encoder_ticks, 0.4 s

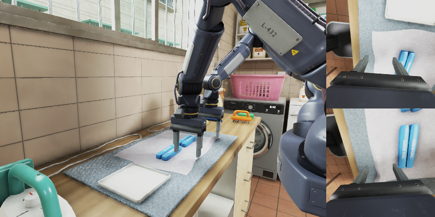R joints 5 45 20 106 -50 47 -40, 451 -132 49, 1 0 -100, 100 0 1, 70. L joints -3 45 14 106 -45 44 -40, 446 108 49, 1 0 -100, 100 0 1, 70. Torso joints 525. Base. Camera 187 697 305, 51 -84 -17, -86 -52 1
2108,2558,2276,3250,1479,2582,1590,70,2019,2560,2206,3250,1539,2548,1588,70,525,0,0,2048

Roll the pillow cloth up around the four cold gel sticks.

2098,2596,2235,3271,1425,2511,1638,70,2009,2605,2168,3261,1493,2480,1627,70,525,0,0,2048
